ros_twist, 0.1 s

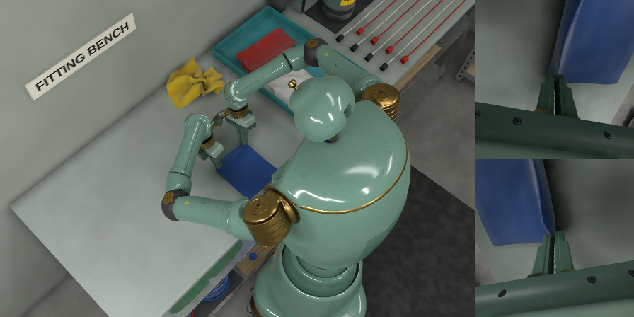R 468 -57 798, -33 16 -93, 94 0 -33, 5. L 467 75 799, -33 -8 -94, -94 1 33, 4. Base. Camera -160 648 2330, 34 -36 -87, -72 -69 1

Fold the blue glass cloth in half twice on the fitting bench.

right_twist: {linear: {x: 0.038, y: -0.002, z: -0.034}, angular: {x: -0.01, y: -0.01, z: -0.03}}
right_gripper: {position: 0.006}
left_twist: {linear: {x: 0.040, y: 0.001, z: -0.035}, angular: {x: 0.00, y: 0.00, z: 0.00}}
left_gripper: {position: 0.006}
cmd_vel: {linear: {x: 0.000, y: 0.000}, angular: {z: 0.00}}
